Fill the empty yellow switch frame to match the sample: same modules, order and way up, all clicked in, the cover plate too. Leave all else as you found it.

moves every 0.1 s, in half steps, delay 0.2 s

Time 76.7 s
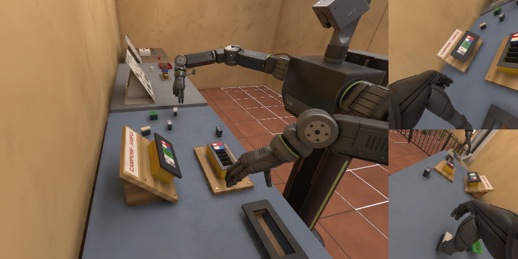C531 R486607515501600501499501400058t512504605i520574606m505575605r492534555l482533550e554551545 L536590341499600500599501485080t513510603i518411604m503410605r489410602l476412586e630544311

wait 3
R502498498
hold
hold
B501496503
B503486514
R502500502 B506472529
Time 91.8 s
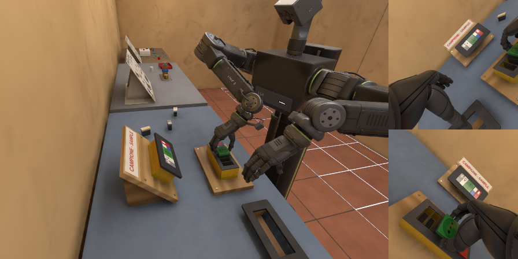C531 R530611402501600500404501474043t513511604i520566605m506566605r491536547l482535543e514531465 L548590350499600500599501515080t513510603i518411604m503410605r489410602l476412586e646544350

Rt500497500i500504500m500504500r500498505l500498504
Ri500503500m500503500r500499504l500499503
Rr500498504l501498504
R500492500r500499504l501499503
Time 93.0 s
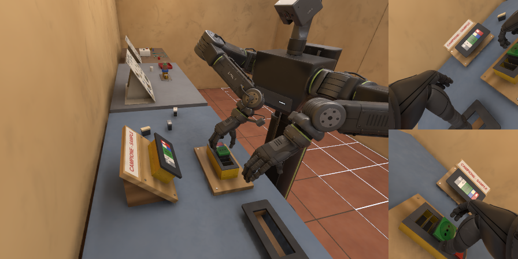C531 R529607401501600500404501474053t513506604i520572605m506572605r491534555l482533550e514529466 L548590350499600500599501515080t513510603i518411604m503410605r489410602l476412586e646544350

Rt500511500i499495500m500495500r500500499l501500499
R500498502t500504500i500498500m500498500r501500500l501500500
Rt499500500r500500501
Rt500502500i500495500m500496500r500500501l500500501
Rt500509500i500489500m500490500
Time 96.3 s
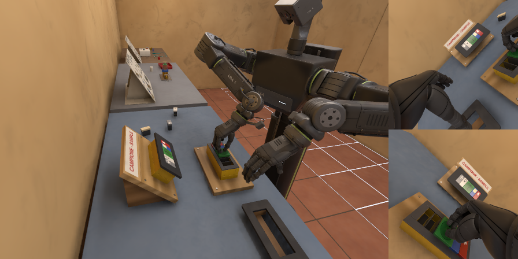C531 R530610401501600500404501474006t512530605i520548605m505548605r492533556l482533550e514531465 L548590350499600500599501515080t513510603i518411604m503410605r489410602l476412586e646544350

R500514502i501500501
R500514502
R500516502t502499500
R500518502
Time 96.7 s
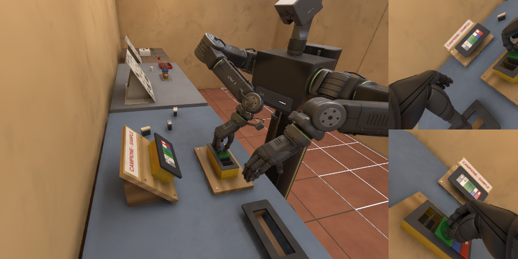C531 R530611401501600500404501474006t512530604i520548606m505549605r492533556l482533550e514532465 L548590350499600500599501515080t513510603i518411604m503410605r489410602l476412586e646544350

R502520502i500502500
R502522502
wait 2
R501520504t502500500i500501500m500499500
R501510504t501505499i500498499m500497499r500500499l500500499
R501496506502498498500t502507498i499497499r500500498
R500476510t501502500i500501500m500501500r500500499e507468507
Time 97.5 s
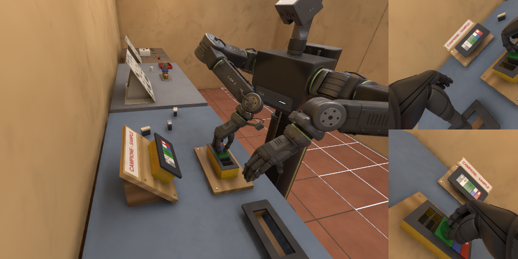C531 R529611401501600499404501474006t512530604i520548605m505549605r492533556l482533550e514532465 L548590350499600500599501515080t513510603i518411604m503410605r489410602l476412586e645544350

R497456518t500491501i501509501m500511501e514444513
R486452538502502500500t500482502i501516501m500516501r500500501l500500501e515422527
R476462562t500483501i500514500m500514500e512418541
R464478583e503426556
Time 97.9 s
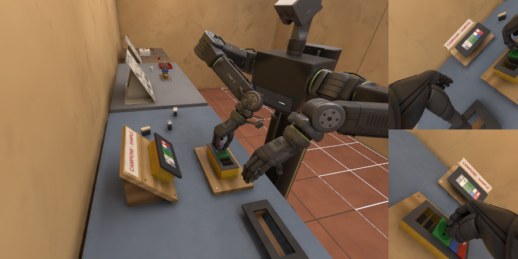C531 R529608402502600501404502473005t513532603i520550605m505550605r492533554l482533549e515528466 L547590349499600500599500515080t513510603i518411604m503410605r489410602l476412586e646544350

R458486592500504500500m500503500e491444568
R455490593i500501500e480464571
R458492592500506500500e473478574
R460494590e473484576
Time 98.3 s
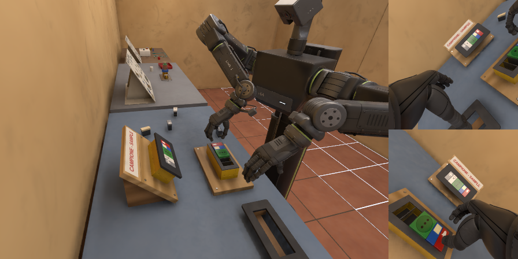C531 R524603414502600501403502474035t513515605i520563605m505564605r492533555l482533550e515515475 L548590350499600500599501515080t513510603i518411604m503410605r489410602l476412586e646544350

R462498592502504500500e474490581
R462502592502504500500e476494583
R462504592502506500500e478498583
R460502588e482500584
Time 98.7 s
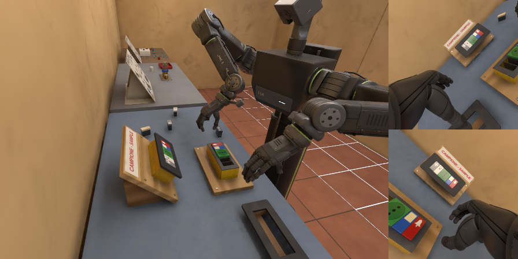C531 R516602429502600500403502476036t513515604i520564605m505564605r492533555l482533550e511511489 L548590350499600500599501515080t513510603i518411604m503410605r489410602l476412586e646544350

R461502586500506500500e480510594
R461498586
R460496588502506500500
R460496590502506500500
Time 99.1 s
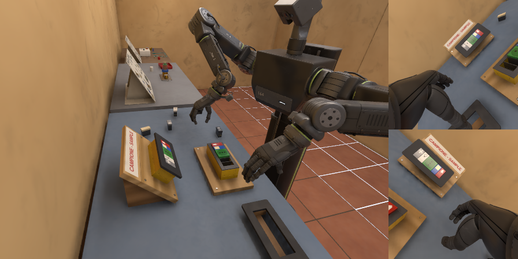C531 R509603444502600500402502479036t513515604i520564605m505564605r492533555l482533550e507511504 L548590350499600500599501515080t513510603i518411604m503410605r489410602l476412586e646544350

R458496592
R460498590500504500500e507534624
R460502588500506500500e508554628
R462504588e514578629
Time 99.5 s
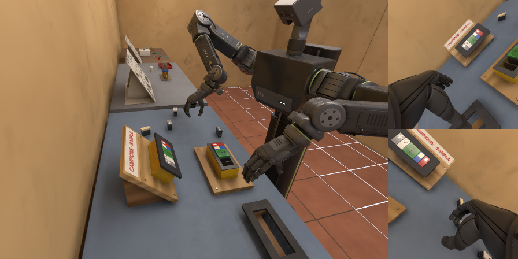C531 R502602458502600501402502482036t513515604i520564605m505564605r492533555l482533550e505514523 L548590350499600500599501515080t513510603i518411604m503410605r489410602l476412586e646544350

R462504588502506500500e523592633
R462506588502506500500e536604631
R462508590502506502500e551614626
R462508590500506502500e565626617
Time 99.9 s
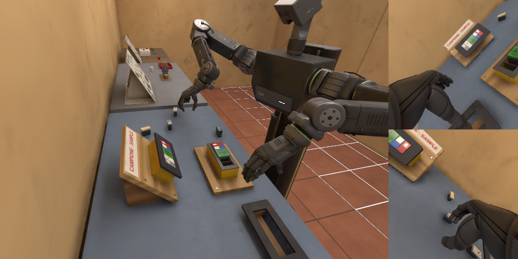C531 R494602473502600500401503485036t513515604i520564605m505564605r492533555l482533550e507525546 L548590350499600500599501515080t513510603i518411604m503410605r489410602l476412586e646544350

R464508593500506500500e576628602
R464508593502506500500
R462510592502506500500e581600565
R460512588502506502500e576574549
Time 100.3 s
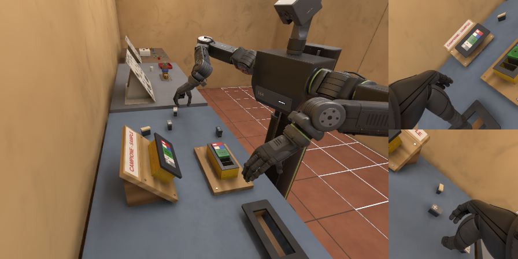C531 R487604488502600500401502488036t513515604i520564605m505564605r492533555l482533550e518547568 L548590350499600500599501515080t513510603i518411604m503410605r489410602l476412586e646544350

R461516584502506502500e568544540
R467526575502506502500e555524529
R474538562e541510520
R481544543e522498510
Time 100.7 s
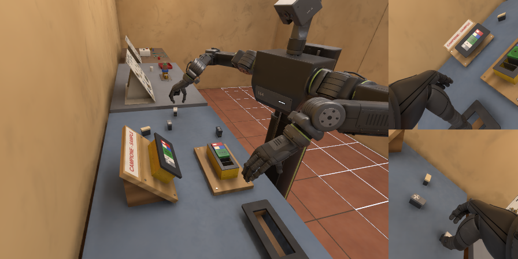C531 R480606503502600500400502491036t513515604i520564605m505564605r492533555l482533550e531561578 L548590350499600500599501515080t513510603i518411604m503410605r489410602l476412586e646544350

R488546528500502500500e509488506
R493540517e502488502
R496530511e498490500
R499516506
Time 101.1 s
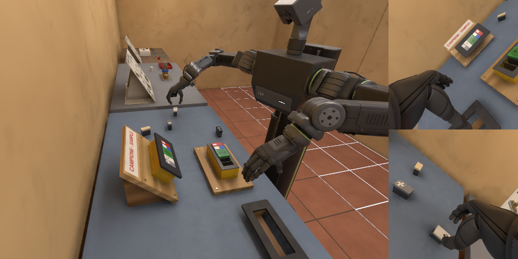C531 R476613512502600501400502493036t513515604i520564605m505564605r492533555l482533550e537562581 L548590350499600500599501515080t513510603i518411604m503410605r489410602l476412586e646544350

hold
R502500500
hold
hold
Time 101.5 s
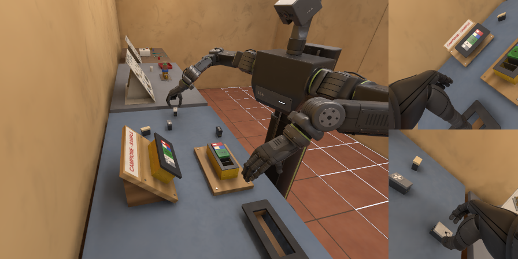C531 R475617513502600500400502493036t513515604i520564605m505564605r492533555l482533550e537561581 L547590350499600500599501515080t513510603i518411604m503410605r489410602l476412586e646544350

hold
hold
R502500498
hold
hold
R502498500
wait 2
R502502500t500501500m500499500
R502506502
